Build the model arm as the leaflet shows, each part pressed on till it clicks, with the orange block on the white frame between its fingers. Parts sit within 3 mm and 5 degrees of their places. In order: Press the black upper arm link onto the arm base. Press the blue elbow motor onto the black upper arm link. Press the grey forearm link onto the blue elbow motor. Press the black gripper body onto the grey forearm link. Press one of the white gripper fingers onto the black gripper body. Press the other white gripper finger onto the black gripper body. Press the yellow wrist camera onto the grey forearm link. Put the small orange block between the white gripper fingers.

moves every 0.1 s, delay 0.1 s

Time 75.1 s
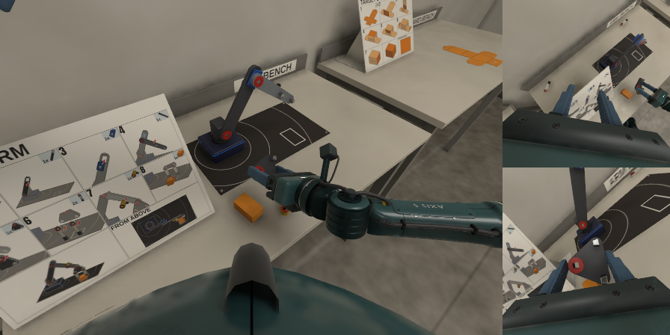C548 R505602339444534575580546539069e608572282 L424518327505582557596513474043e371511255 E500548

R516500525498511516500
R516500525498511516500
R516500525499511516500
R516500525499510516500
R516501526498510516500
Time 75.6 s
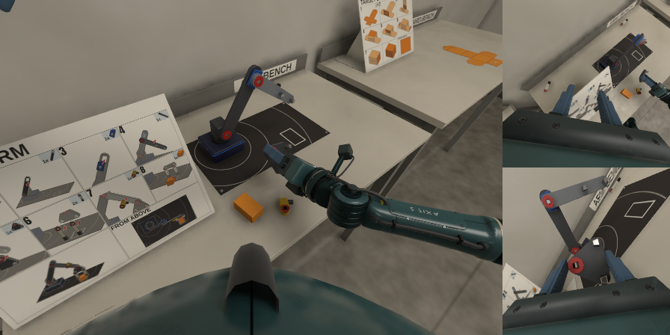C548 R513602353452521585569569522069e608580276 L424518327505582557596513474043e372511255 E500548

R517501527498510516500
R517501527498510517500e491513497
R518501527498510517500
R518501528499509516500
R518502528499509516500
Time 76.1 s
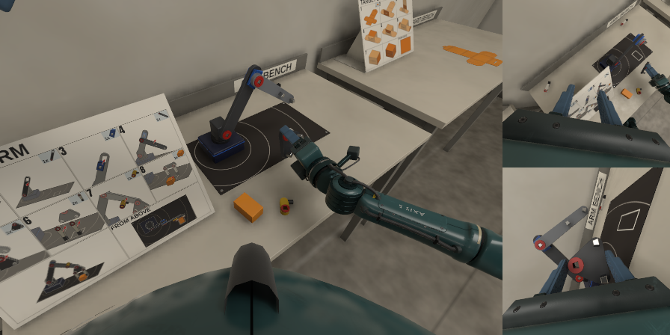C548 R522602368463511592546588508069e603588273 L424518327505582557596513474043e372510255 E500548

R518502529499509517500
R518502530499509517500
R518501531500509517500
R517501531500509516500
R514501529500507515500
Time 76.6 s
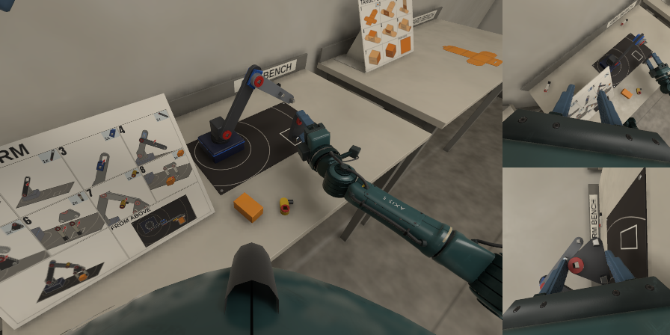C548 R532603385477503597517599501069e593596274 L424518327504582557596513474043e372510255 E500548

R509501526501506513500e476506510
R500501523501504508500e477502512
R493499519
R493499511
hold
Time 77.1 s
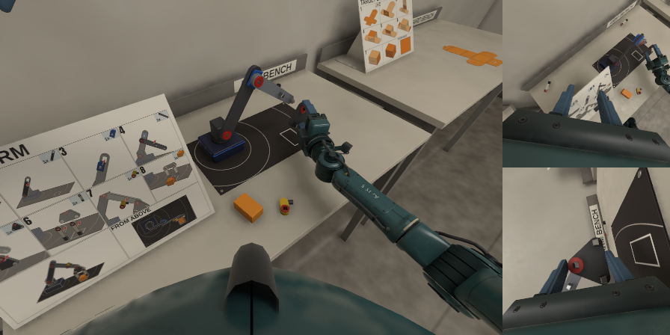C548 R535603399485498599498600502069e580599279 L424519327504582557596513474043e371511255 E500548

hold
hold
hold
R498501503
R495501507
R494500508
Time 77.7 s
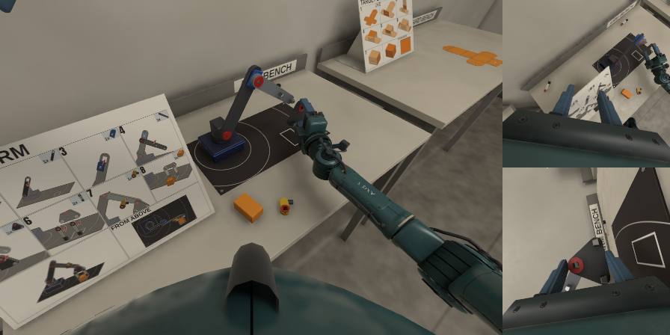C548 R534603400485498599498600502069e579599280 L424519327505582557596513474043e371511255 E500548

R495499506500501501500
R497499504
R498500504
R498500504
R497500503
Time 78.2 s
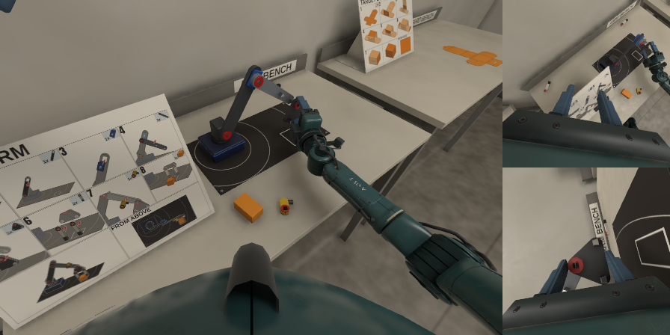C548 R532603403486498599498600502069e575598283 L424519327505582557596513474043e371511255 E500548

R497500503
R497499503
R498500503
hold
hold
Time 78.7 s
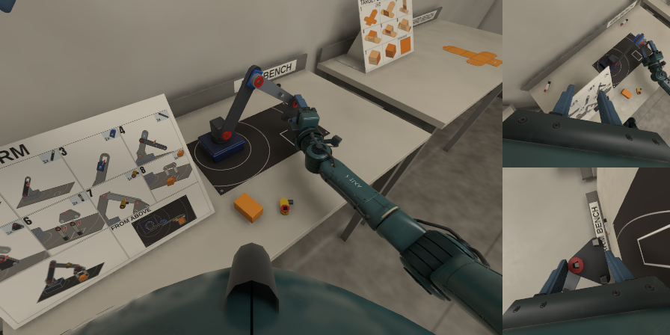C548 R530603405486498599498600502069e573598284 L424519327505582557596513474043e371511255 E500548

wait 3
R501500500
hold
R501501500
hold
R501501500500500500500
hold
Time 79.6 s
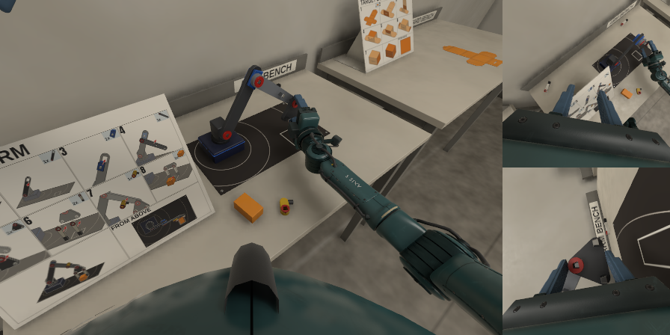C548 R530603405486498599498600502069e573598284 L424519327505582557596513474043e372511255 E500548

R500500502
R498500504
R497501504
R497501505
R497500505
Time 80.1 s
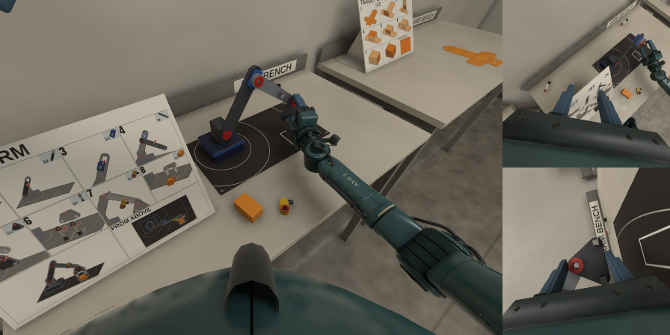C548 R530603406486497599498600502069e572598285 L424519327505582557596513474043e371511255 E500548

R497501505
R497501505
R496501506
R495501508
R494501509
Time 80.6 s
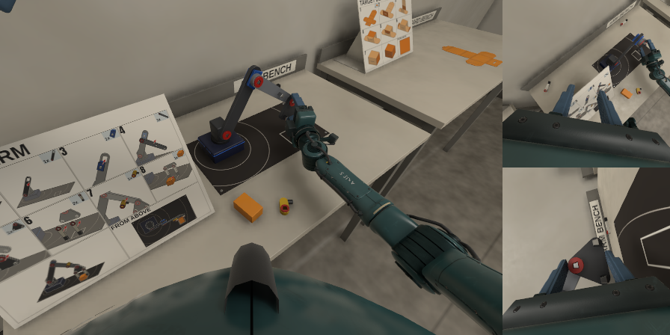C548 R529603408486497599498600503069e570597287 L424518327504582557596513474043e371511255 E500548

R493501510
R493501511
R500501501
hold
hold
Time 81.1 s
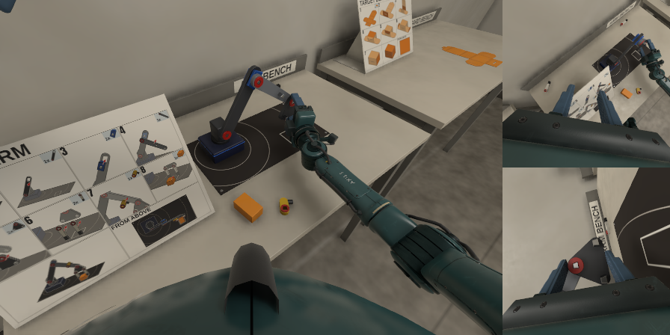C548 R529603408486498599498600502069e569597286 L424518327504582557596513474043e371511255 E500548

hold
hold
hold
R500501500
R502501497
R502501497
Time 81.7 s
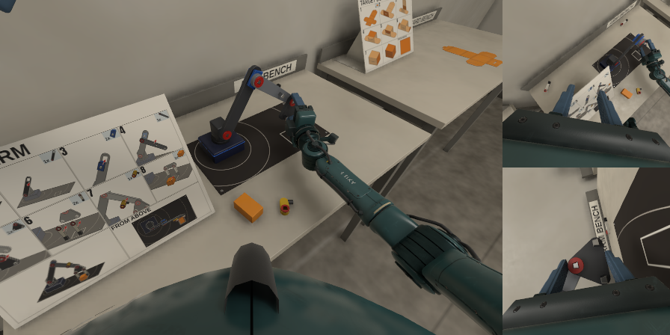C548 R529603408486498599498600502069e570597286 L424518327505582557596513474043e371511255 E500548

hold
hold
R501501499501499501516
R501501500
R501501499501500500500
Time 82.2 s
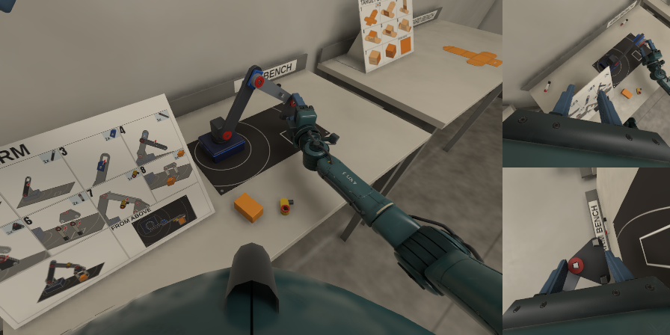C548 R529603407486498599498600501069e571597286 L424519327505582557596513474043e372511255 E500548

hold
hold
R500499500
hold
hold
R504499488 L495506503499495497503
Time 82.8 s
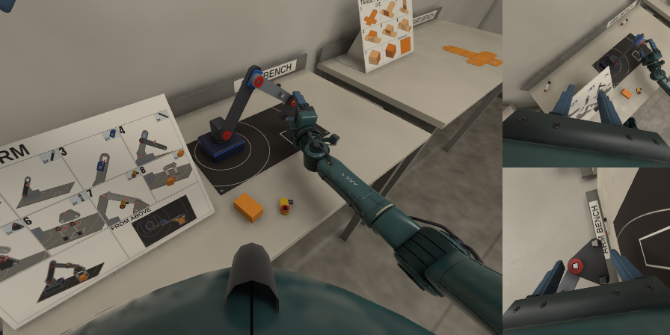C548 R529603407486498599498600502085e571598285 L424518327505582557596513474043e371511255 E500548

R509497476499501500500 L489512506498490494500
R514492468496501499500 L486515507497488492500
R516485466492501499500 L485516508496487492500
R518480463488500498500e554476491 L483518509496485491500
R519476461486500498500e554468493 L482519510497484491500
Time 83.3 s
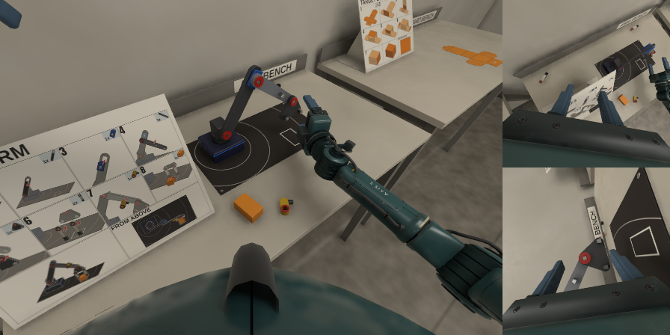C548 R536599392487507599499600493085e585598278 L418526331504584554600500493046e370514254 E500548

R520473459486501497500e548465493 L482519509497483491500
R519472459485501497500 L482520509496483491500
R520471460485500498500 L482519510497483491500
R520470460485500498500 L482519510497483492500
R520469460485501497500 L482519509497484492500
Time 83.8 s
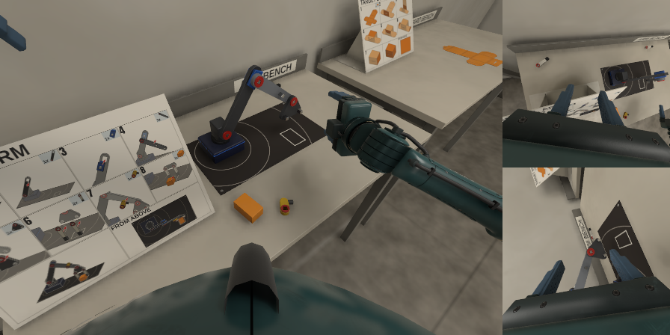C548 R546585369488534593504594467085e610580273 L408536336502587549595484525046e368520253 E500548

R520470460485501497500 L482519509497484491500
R521470459485501497500 L482519510498483491500
R521470459485501497500 L483520510498483492500
R521469459486501498500 L483519509498483492500
R520469459486501498500 L482518509498483492500
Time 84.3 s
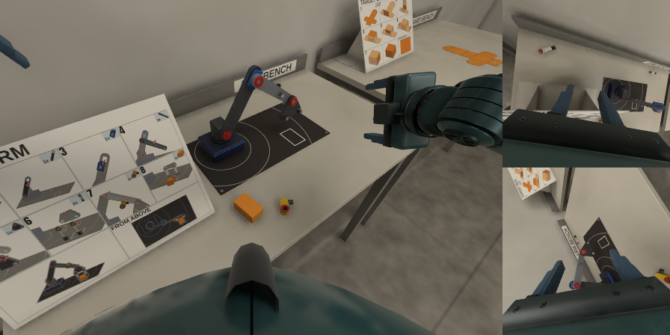C548 R558569347493558581509581442085e623561267 L398547341501589545579472554046e367524253 E500548

R520469459485500498500 L482519509498483492500
R520470460485500498500 L483519509498483492500e499502498
R518473464487501498500 L483519509499483491500
R516476469489501498500 L483517509499483491500
R513480475491501498500 L483519508498483492500
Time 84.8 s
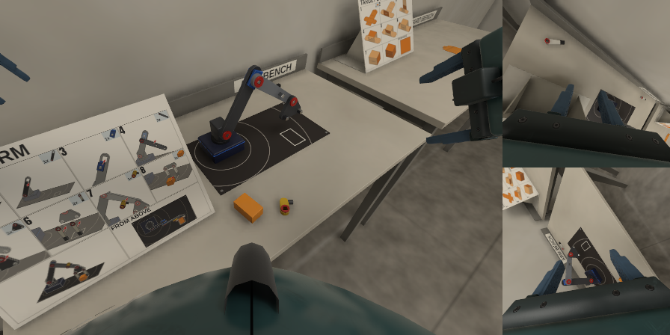C548 R568555326497577564511564424085e629547259 L388558346501590543552463577046e366526253 E500548

R510484480493500499500 L483519508499483492500
R506490488496500500500 L483519508499483491500
R503496496 L483519506499483491500
L484519505500483491500
L484520504500484491500
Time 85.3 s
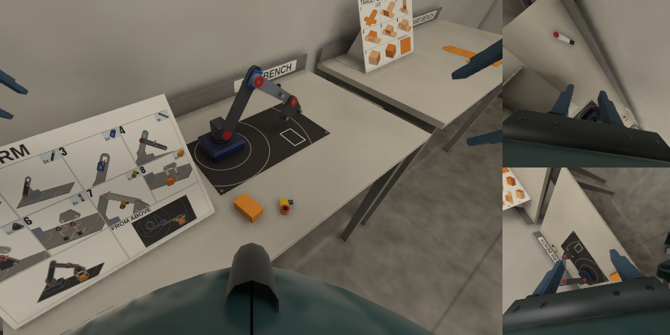C548 R572549319498582557512557419085e630543257 L379568350503591541518459589046e366529254 E500548

L484520503499484491500
L484520502499483491500
L485520501500483490500
L486520500500484490500
L485520499499484490500
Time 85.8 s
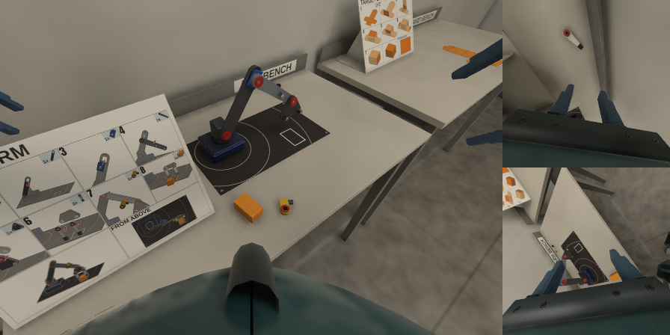C548 R572549319498582557512557419085e629543257 L370579351506591542482460590046e365532253 E500548

L486521498499484490500
L486521497500484490500
L486520496500484490500
L487520496499484490500
L487520496499484490500
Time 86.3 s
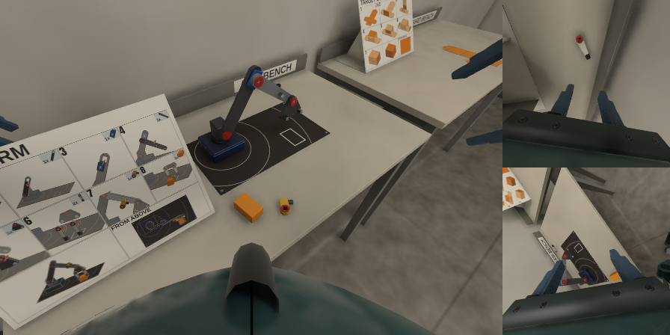C548 R572549319498582557512557419085e630543257 L362590349510589544449467579046e365535251 E500548

R500500500 L488520496499485489500
L488521495499485489500
L487521495499484489500
L488521496499484489500
L489521496499485489500
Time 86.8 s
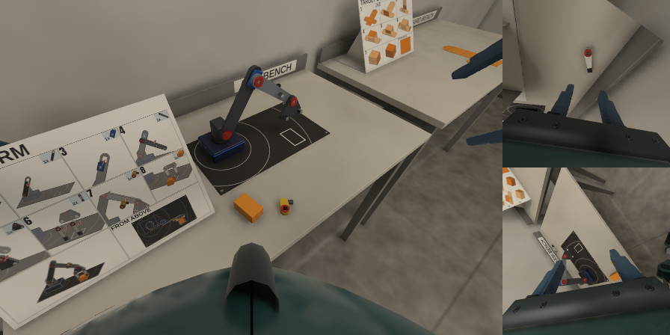C548 R572549319498582557512557419085e629543257 L356602346515588546422482560046e364538250 E500548

L490521497499486489500
L491520498499487490500
L493519500499489491500
L497520502499493494500
L500521504500497498500
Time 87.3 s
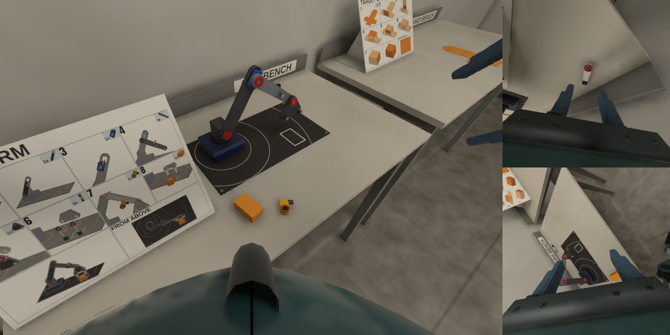C548 R572549319498582557512557419085e629543257 L351613345520585549408498540046e365540252 E500548

L501515503
hold
hold
hold
hold
L502511502500499500500
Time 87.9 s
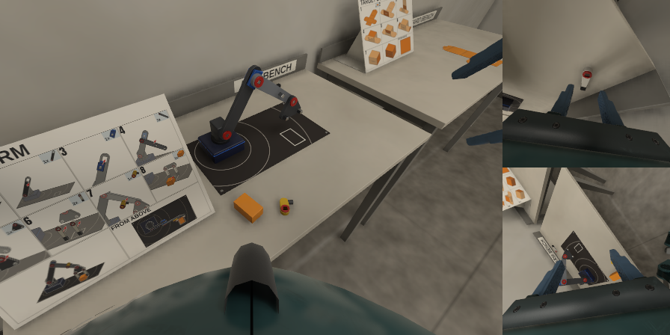C548 R572549319498582557512557419085e629543257 L351618346520585549408499539046e366541256 E500548

L504521503
L504523504499499500500
L503520504
L502516504500499500500
L501512503
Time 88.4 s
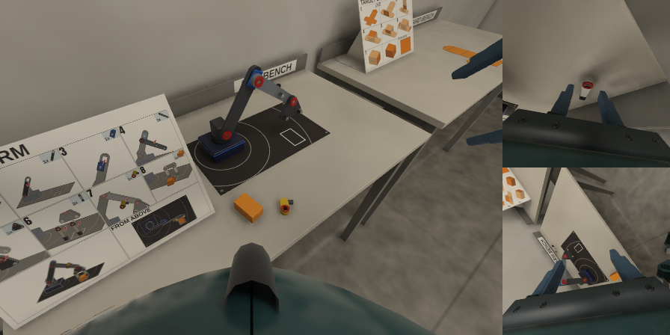C548 R572549319498582557512557419085e629543257 L353626348519585549407499538046e367544260 E500548

L500506502
L500502500
hold
L501500500500500500460
L500500500500500500460
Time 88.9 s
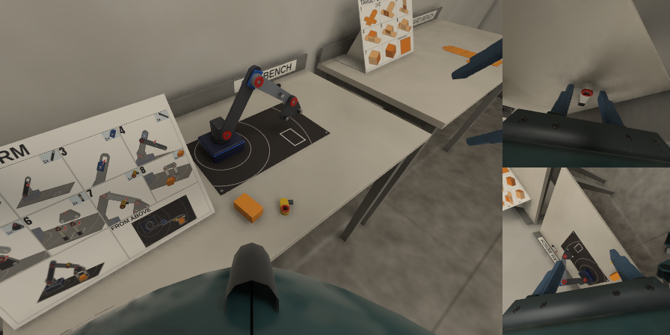C548 R572549319498582557512557419085e629543257 L353630349519585549407499537046e368546262 E500548

L500500500500500500460
L500500500500500500466
hold
hold
L500499500
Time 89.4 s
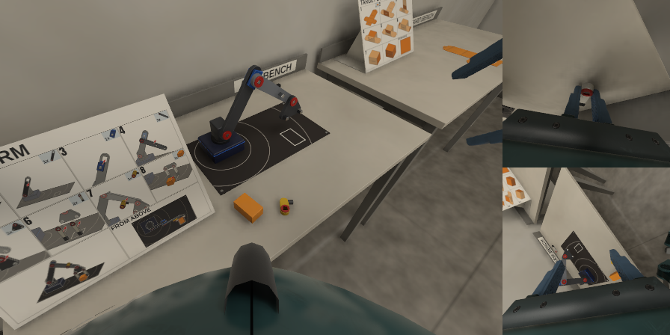C548 R572549319498582557512557419085e629543257 L353630349519585549407499537020e368546262 E500548

L500495500
L500489500
L500481500
L499478500
L500485500
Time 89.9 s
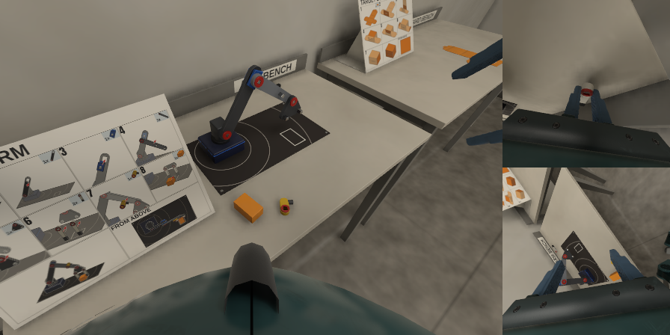C548 R572549319498582557512557419085e629543257 L353624349519585549407499537020e367544260 E500548

hold
hold
hold
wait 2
L502487499500501501500
L503474498500503502500
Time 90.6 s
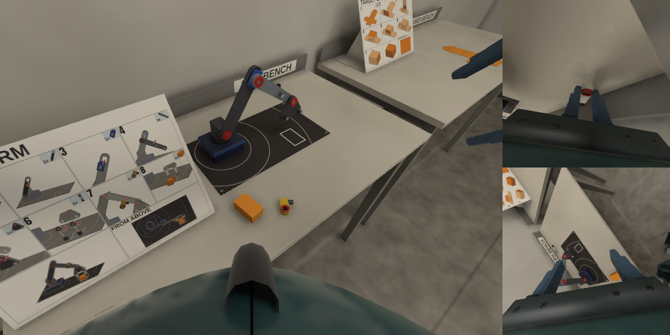C548 R572549319498582557512557419085e630543257 L353621349519585549407499537020e367542259 E500548

L506463495501506505500
L510459492501509508500
L513455490500512510500
L513455490500512510500
L508472494500508507500
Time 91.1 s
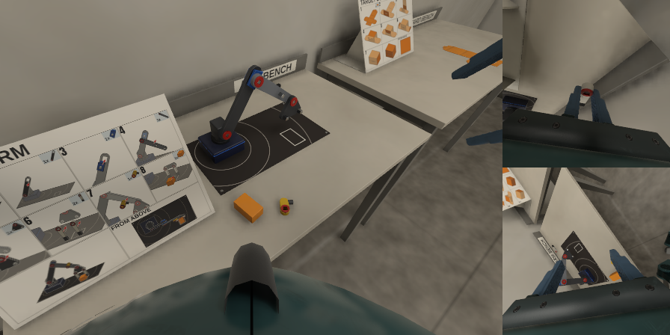C548 R572549319498582557512557419085e629543257 L358600345515587547415487551020e364539248 E500548

L503491498
hold
hold
L500500500
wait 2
L501500501
hold
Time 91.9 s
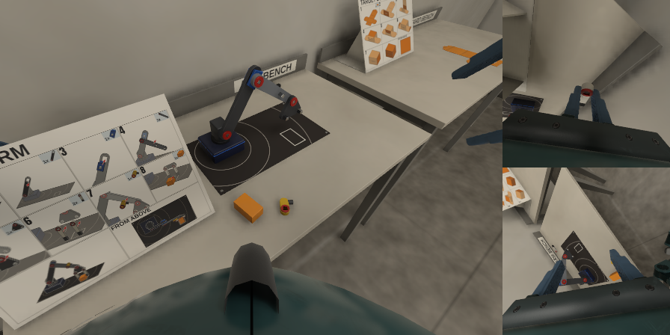C548 R572549319498582557512557419085e629543257 L359595344513588546418484555020e364539245 E500548

hold
hold
B502498495
B507492483
R501501501499500500500 B513483467
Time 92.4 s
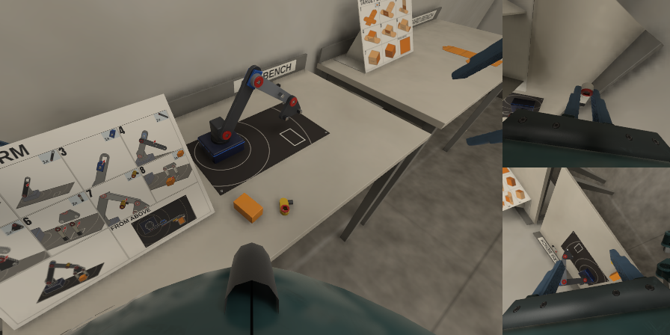C548 R572549319498582557512557419085e630544258 L360595344514588546418484555020e364539246 E500548

B519475453
R502501501 B523471444
B524470442
B522472446
B518477456
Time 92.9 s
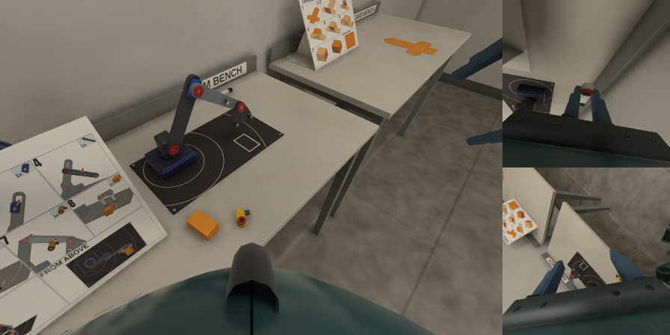C548 R572549319498582557512556418085e629544258 L360595344513588546418484555020e364539245 E500548

B512485471
B505494488
hold
hold
hold
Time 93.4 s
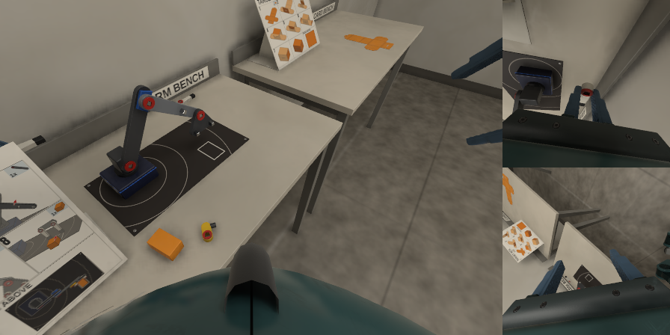C548 R572549319498582557512556418085e629544258 L360595344513588546418484555020e364539245 E500548

hold
hold
hold
L507489499498502504500
L515478498496505509500
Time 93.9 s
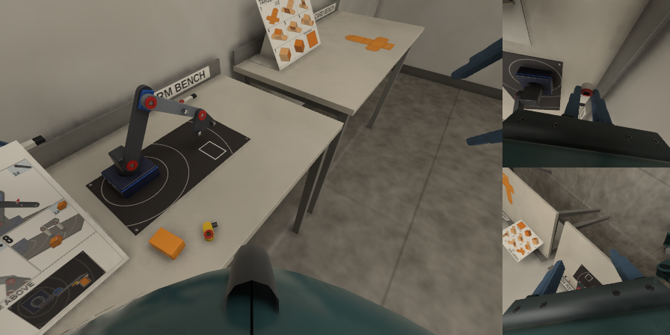C548 R572549319498582557512556418085e629544258 L360595344513588546418484555020e364539245 E500548

L520470498495507512500
L522467497495509513500
L524465497494510514500
L526465497494510514500
L529469497495511514500
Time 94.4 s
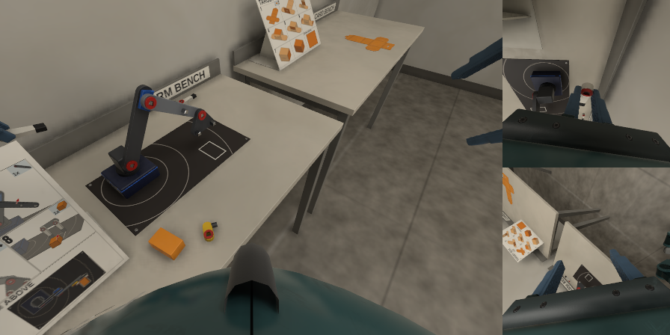C548 R572549319498582557512556418085e629544258 L370579343500593537431473567020e364536249 E500548

L531473496495512514500
L535480495495512514500
L539487494496512513500e507484517
L540495493496513513500
L540502492496513513500
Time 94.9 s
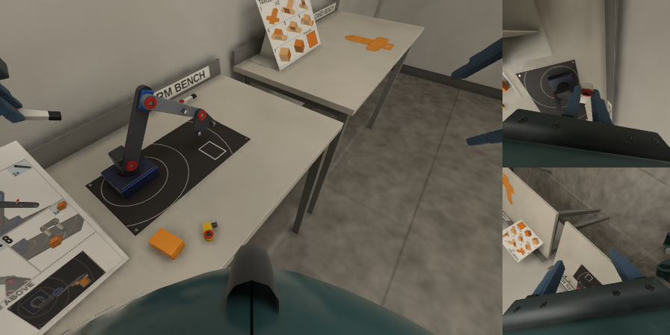C548 R572549319498582557512556418085e629544258 L388566341482594531456465582020e367529258 E500548

L541509494497513512500
L541513497497514512500
L540517501497514512500e518487530
L540520505498514512500
L539521509499513512500
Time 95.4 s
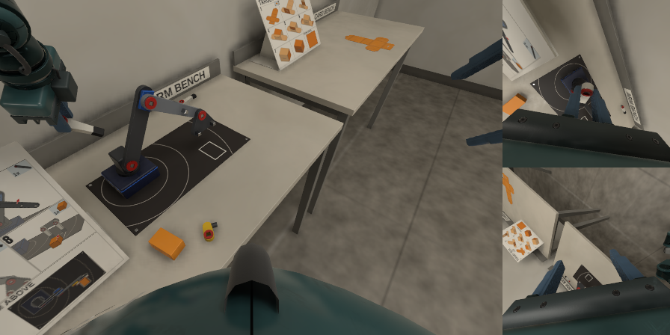C548 R572549319498582557512556418085e629544258 L411571339468589531487463592020e374522271 E500548

L539523512499513512500
L538524515499514513500
L538525517499514513500
L537525519500513513500
L536526521500512513500e547505534
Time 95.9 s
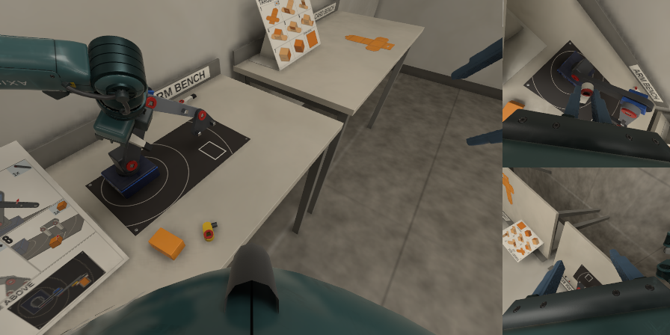C548 R572549319498582557512556418085e629544258 L431583347455580539520467592020e392520292 E500548

L536527522500512514500
L536527523499511515500
L536527524499510516500
L535527524499510516500
L534527524498509516500
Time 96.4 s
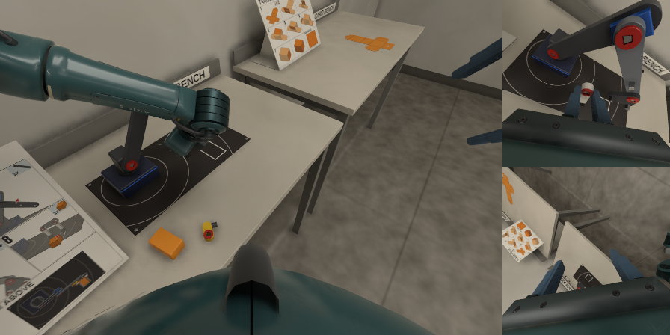C548 R572549319498582557512556418085e629544258 L451597360443566548547478586020e421526309 E500548

L532526524497507515500
L527523523496505514500
L519520522496504512500
L505512519497503507500
L492505516499502503500
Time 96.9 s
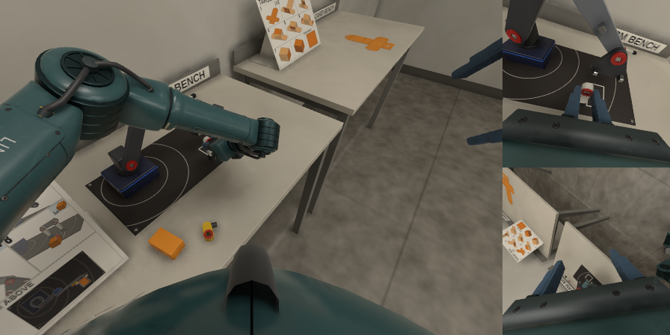C548 R572549319498582557512556418085e629544258 L467610372432552552560498580020e449541312 E500548

L490501510
hold
hold
hold
L499500500
hold
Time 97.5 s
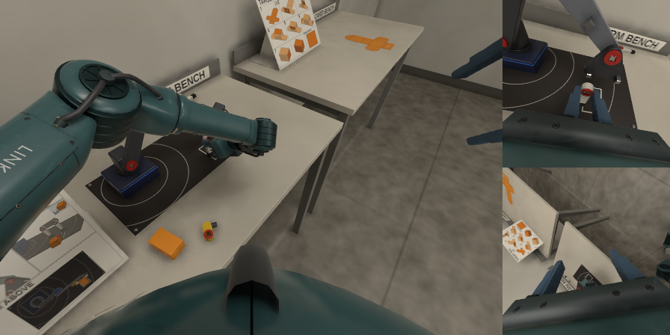C548 R572549319498582557512556418085e629544258 L464611377432551552561500579020e450543312 E500548

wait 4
L499500500
hold
hold
hold
L496500503
L493500506
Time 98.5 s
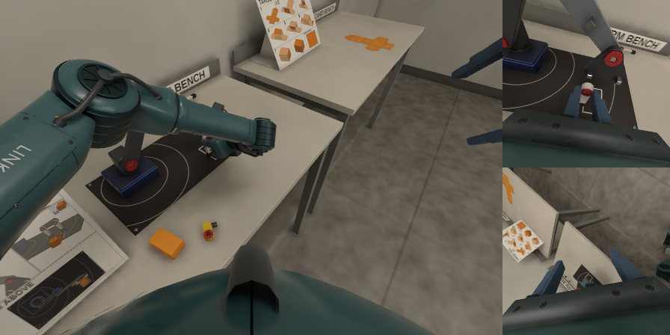C548 R572549319498582557512556418085e629544258 L464611377432551552561500579020e449543312 E500548

L493500507
L494500505e493504500
L495499503e493507501
L495499503e495506501
L497500503
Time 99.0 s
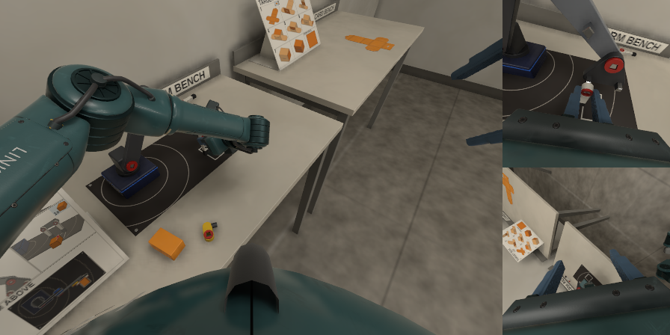C548 R572549319498582557512556418085e629544258 L460611379432551552561501579020e447545312 E500548

L497500503
L497500503
L496500503
hold
hold
